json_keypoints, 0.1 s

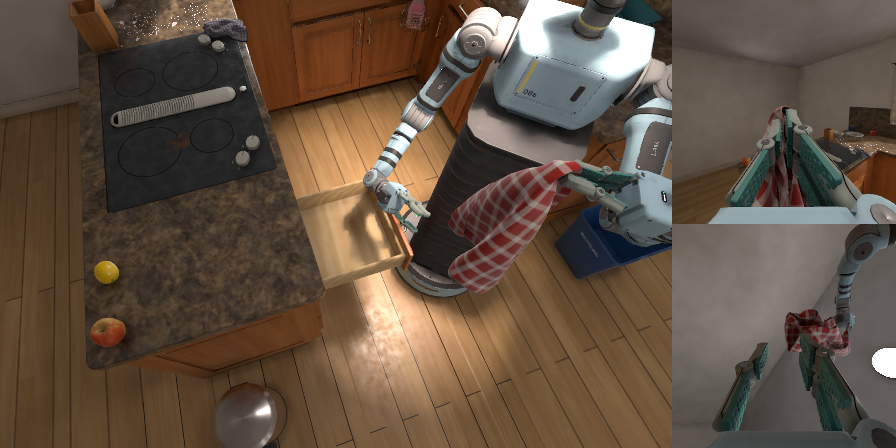R 423 -169 1078, 54 72 43, -68 8 73, 40. L 501 17 1517, 19 -96 20, -98 -20 -1, 3. Camera 923 -159 1970, -39 -20 -90, -45 89 0
{"right": {"points": [357.9, -256.3, 1027.2, 443.2, -171.7, 1056.6, 402.5, -167.1, 1100.2]}, "left": {"points": [477.5, 132.5, 1492.5, 489.3, 15.0, 1516.8, 512.3, 19.7, 1517.0]}}

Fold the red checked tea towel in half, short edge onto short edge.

{"right": {"points": [359.2, -249.3, 1031.6, 446.6, -169.4, 1067.4, 401.3, -159.1, 1105.0]}, "left": {"points": [477.1, 132.3, 1499.3, 489.6, 15.2, 1524.7, 509.2, 19.0, 1524.8]}}
